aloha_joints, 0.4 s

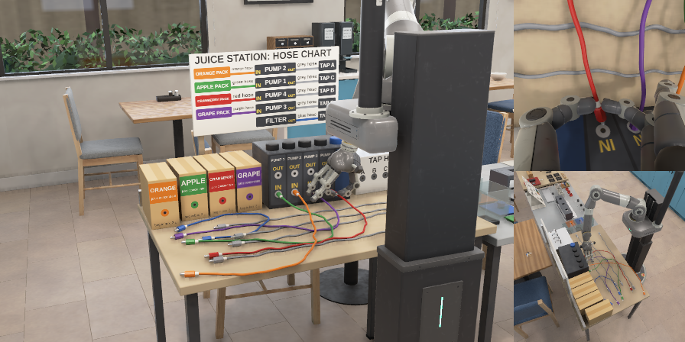R joints 28 66 17 107 -18 7 -99, 542 -47 844, 11 21 -97, -4 98 20, 7, tips 0 -17 159, 30 101 174, 0 13 160, -30 93 177. Torso joints 979. Base. Camera -1181 764 1508, 92 -28 -29, -30 -96 -2
[0.492, 1.160, 0.288, 1.868, -0.310, 0.122, -1.734, 0.04, 0.000, -0.017, 0.159, 0.030, 0.101, 0.174, 0.000, 0.013, 0.160, -0.030, 0.093, 0.177, 0.979, 0.000, 0.000, 0.000]

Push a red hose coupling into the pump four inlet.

[0.495, 1.154, 0.296, 1.851, -0.317, 0.150, -1.740, 0.00, 0.000, -0.009, 0.154, 0.030, 0.108, 0.170, 0.000, -0.001, 0.153, -0.030, 0.095, 0.176, 0.979, 0.000, 0.000, 0.000]
